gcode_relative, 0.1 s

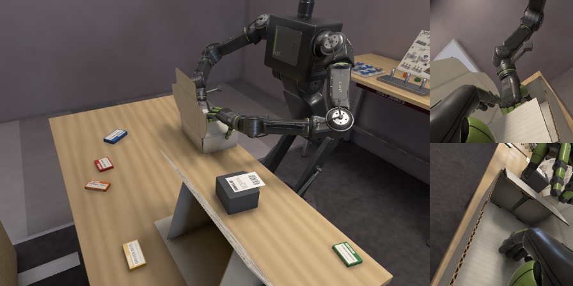R 439 -91 16, 2 1 -100, 24 97 1, 71, tips 13 2 124, 21 88 125, 4 87 125, -13 90 122, -28 91 108. L 444 44 108, 8 -59 -80, -11 79 -60, 96, tips 16 11 123, 21 -104 125, 4 -106 126, -12 -107 121, -28 -105 102. Base. Camera 1045 998 729, -44 -72 -53, -87 50 3

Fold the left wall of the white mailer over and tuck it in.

T1 G91 G1 X0.0 Y0.0 Z0.0 A0.0 B0.0 C0.0 S67.8
T2 G91 G1 X-0.4 Y-1.1 Z3.8 A-1.4 B-0.1 C0.0 S86.7
T2 M100 (thumb) -0.6 -0.9 0.4
T2 M100 (index) 0.0 6.4 0.8
T2 M100 (middle) 0.0 6.1 0.0
T2 M100 (ring) 0.0 6.5 0.0
T2 M100 (little) 0.0 4.6 2.5
